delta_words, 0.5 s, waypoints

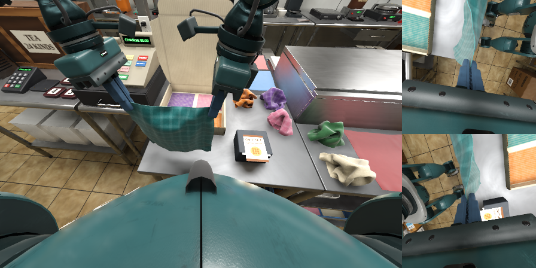R 29 210 232, -21 98 -3, 10 5 99, 2. L -175 208 253, 20 98 -7, -9 -5 -99, 2. Base. Head 0 52. Camera 496, 0 79 62, 100 0 0

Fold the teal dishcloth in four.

R left 17 down 21 near 57 tipnear 6 tipleft 1 close 2 L left 21 down 21 near 58 tipnear 5 tipleft 1 close 2 B500500500 E499500
